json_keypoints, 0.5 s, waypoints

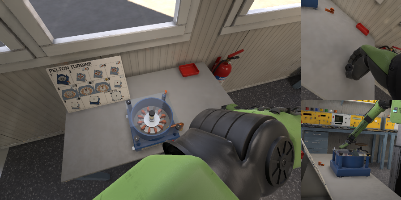R 100 -646 18, 0 0 -100, 96 -27 0, 31, tips 16 27 123, 23 72 125, 6 73 125, -10 40 64. Base. Head -37 57. Camera 105 -43 777, 43 -33 -84, -61 -80 0
{"arm": {"points": [100.2, -646.1, 138.4, 75.5, -639.6, 18.4, 124.5, -653.2, 18.3], "thumb": [15.8, 26.7, 123.2], "index": [23.2, 71.7, 124.7], "middle": [6.3, 73.4, 124.5], "ring": [-9.7, 40.2, 63.8]}, "base": [0.0, 0.0, 0.000], "head": [-0.651, 1.001]}

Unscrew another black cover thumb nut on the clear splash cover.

{"arm": {"points": [100.5, -645.6, 157.9, 69.7, -637.6, 37.9, 130.9, -654.5, 37.9], "thumb": [15.3, 17.6, 124.2], "index": [23.7, 75.5, 125.2], "middle": [6.3, 75.4, 125.0], "ring": [-9.8, 40.5, 66.1]}}
